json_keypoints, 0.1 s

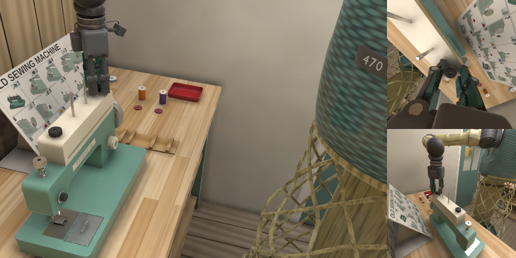R 474 -511 272, 0 0 -100, -4 -100 0, 35. Base. Camera 634 266 694, -41 -70 -58, -89 45 9
{"arm": {"points": [473.7, -511.4, 391.9, 474.7, -483.8, 271.9, 472.5, -538.7, 271.9]}, "base": [0.0, 0.0, 0.000]}

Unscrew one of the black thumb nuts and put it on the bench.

{"arm": {"points": [473.9, -511.2, 392.4, 486.0, -486.4, 272.4, 461.6, -535.6, 272.4]}}
